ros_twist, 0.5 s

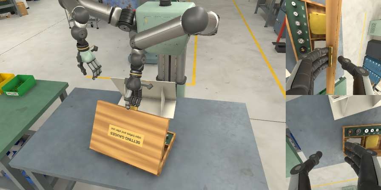R 418 -326 379, 0 0 -100, 6 100 0, 60, tips 0 -39 145, 23 38 147, 0 38 147, -23 38 146. L 509 -46 292, 50 -4 -87, 86 -8 50, 23, tips 0 21 145, 23 -20 147, 0 -20 147, -23 -19 147. Base. Camera 1157 325 919, -72 -33 -61, -37 93 -7

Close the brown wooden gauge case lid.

right_twist: {linear: {x: 0.000, y: 0.000, z: 0.000}, angular: {x: 0.00, y: 0.00, z: 0.00}}
right_gripper: {position: 0.060}
right_thumb: {thumb_x: 0.000, thumb_y: 0.000, thumb_z: 0.000}
right_index: {index_x: 0.000, index_y: 0.000, index_z: 0.000}
right_middle: {middle_x: 0.000, middle_y: 0.000, middle_z: 0.000}
right_ring: {ring_x: 0.000, ring_y: 0.000, ring_z: 0.000}
left_twist: {linear: {x: -0.059, y: 0.001, z: -0.034}, angular: {x: -0.02, y: -0.14, z: -0.42}}
left_gripper: {position: 0.033}
left_thumb: {thumb_x: 0.000, thumb_y: 0.008, thumb_z: 0.000}
left_index: {index_x: 0.000, index_y: -0.012, index_z: -0.001}
left_middle: {middle_x: 0.000, middle_y: -0.010, middle_z: 0.000}
left_ring: {ring_x: 0.000, ring_y: -0.009, ring_z: 0.000}
cmd_vel: {linear: {x: 0.000, y: 0.000}, angular: {z: 0.000}}
